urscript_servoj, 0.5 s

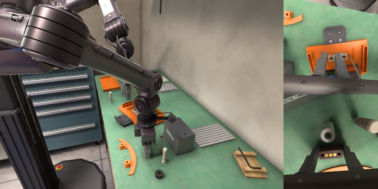R joints 94 50 -126 93 -57 1 -44, 475 -306 836, 0 0 -100, -8 -100 0, 52. L joints 113 -11 -120 86 -57 25 -159, 425 -106 967, 0 0 -100, -21 98 0, 17. Torso joints 772. Base. Camera 373 -787 1329, 15 87 -46, 99 -17 0
servoj([1.6414, 0.8808, -2.1929, 1.6178, -0.9975, 0.0128, -0.7671]) # right
rq_move(134) # right
servoj([1.9729, -0.1967, -2.0892, 1.4965, -0.9971, 0.4341, -2.7825]) # left
rq_move(216) # left
set_torso([0.772])
set_base([0.000, 0.000, 0.0000])

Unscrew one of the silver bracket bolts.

servoj([1.6596, 0.8922, -2.1874, 1.6307, -1.0168, 0.0190, -0.7672]) # right
rq_move(117) # right
servoj([1.9751, -0.1990, -2.0890, 1.4936, -0.9992, 0.4393, -2.7850]) # left
set_base([0.000, 0.000, -0.0003])
